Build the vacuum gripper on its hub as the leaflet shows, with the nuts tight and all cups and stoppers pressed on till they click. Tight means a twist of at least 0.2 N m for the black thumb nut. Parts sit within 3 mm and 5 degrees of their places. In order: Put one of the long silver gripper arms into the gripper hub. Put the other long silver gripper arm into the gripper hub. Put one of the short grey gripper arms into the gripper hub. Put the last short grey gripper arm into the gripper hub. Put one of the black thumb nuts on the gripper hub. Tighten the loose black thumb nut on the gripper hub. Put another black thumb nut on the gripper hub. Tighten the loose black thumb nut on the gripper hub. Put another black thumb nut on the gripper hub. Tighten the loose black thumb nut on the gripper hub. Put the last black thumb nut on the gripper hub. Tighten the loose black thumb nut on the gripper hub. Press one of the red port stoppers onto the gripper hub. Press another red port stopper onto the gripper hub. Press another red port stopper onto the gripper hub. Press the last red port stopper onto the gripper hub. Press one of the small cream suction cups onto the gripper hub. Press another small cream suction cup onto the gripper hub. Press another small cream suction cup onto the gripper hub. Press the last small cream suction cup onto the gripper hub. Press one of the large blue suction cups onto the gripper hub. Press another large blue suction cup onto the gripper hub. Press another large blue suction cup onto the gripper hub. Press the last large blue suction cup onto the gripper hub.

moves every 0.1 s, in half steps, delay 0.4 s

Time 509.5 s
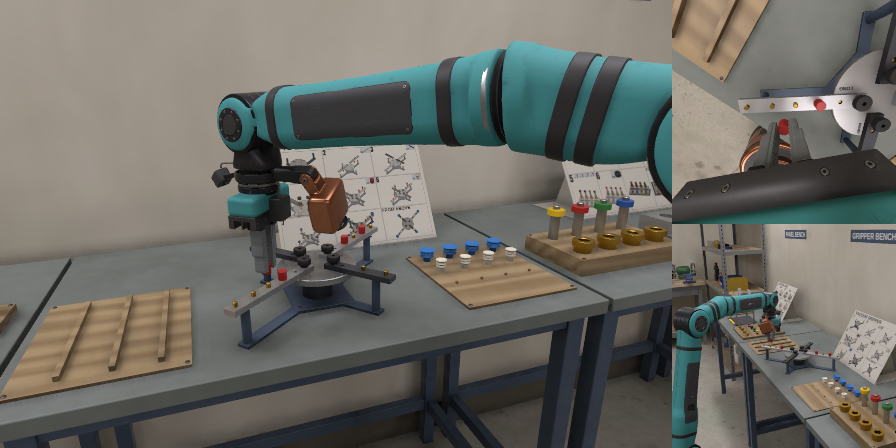C518 R469573421501600500537499593015

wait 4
R504498500
hold
hold
hold
R504508498
R506518498
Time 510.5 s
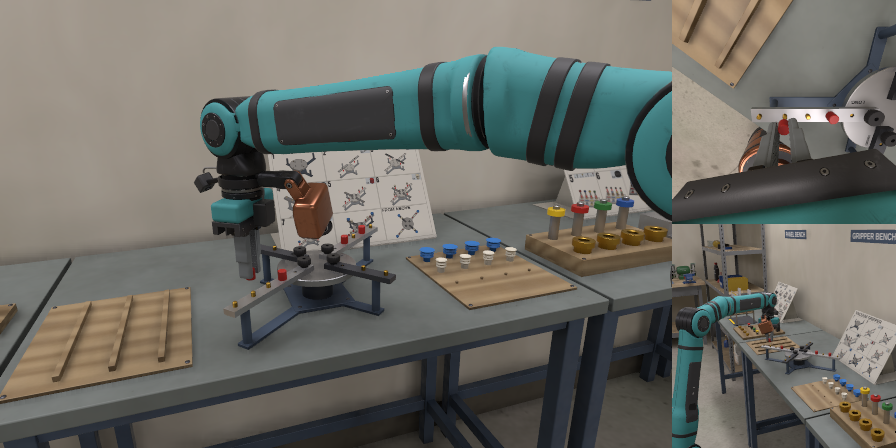C518 R465575420500600500534500594015

R506526500
R504526500
R504524500
R502522498
R502520498
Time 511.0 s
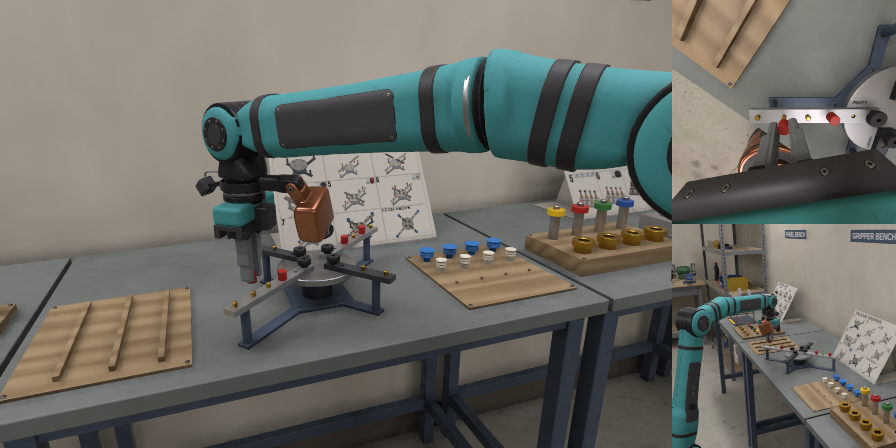C518 R465577420500600500534500594015

R502520498
hold
R504514500
hold
hold
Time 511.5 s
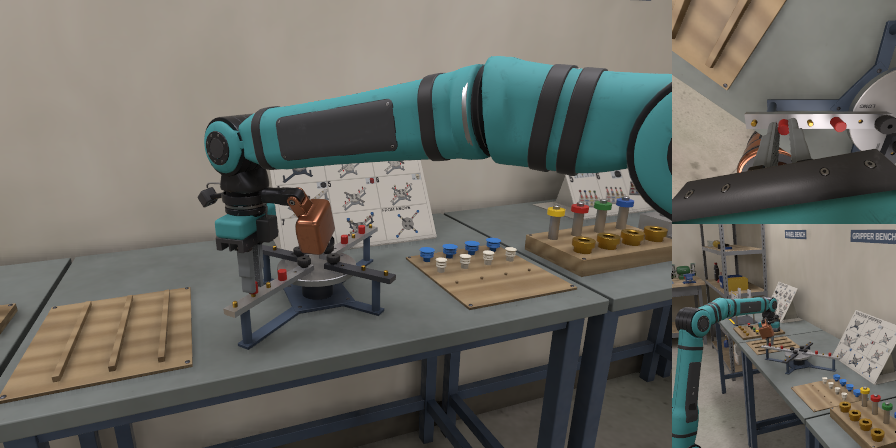C518 R466581420500600501534500594015

R504500498
R504494498
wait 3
R504494500500500500514
R504494500500500500512
hold
hold
R502488498
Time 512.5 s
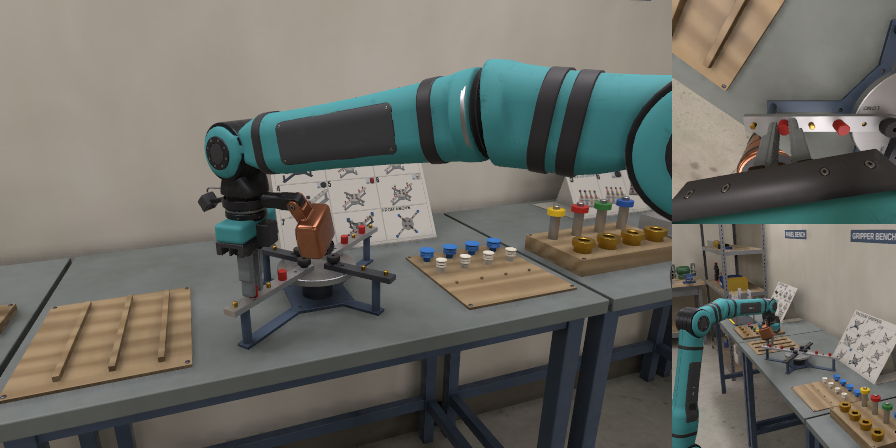C518 R465583420500600500534500594015

R502472498
R510454503
R521440511500502500500
R550442529500504500500
R587456552500506500500
